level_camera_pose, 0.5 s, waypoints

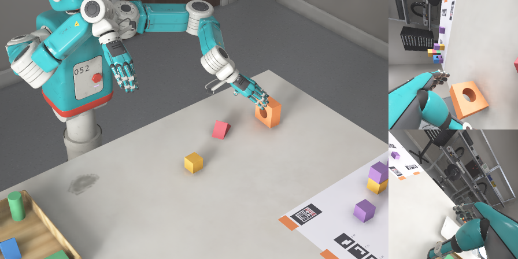R -140 793 1179, 10 99 -10, 50 -13 -85, 63, tips 10 -8 81, 14 69 82, 3 70 83, -8 70 80, -19 69 68. L 164 1056 1473, 33 88 35, -75 2 66, 63, tips 10 18 76, 14 -80 76, 2 -80 77, -8 -80 74, -19 -77 61. Camera 1143, 1 62 79, 100 -1 0
R465698545510599490550487415063t500500500i500500500m500500500r500500500l500500500 L541764618533588535425502566063t500500500i500500500m500500500r500500500l500500500

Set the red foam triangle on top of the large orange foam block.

L521771611500600500408500538063t500501500i500499500r500499499l499499500
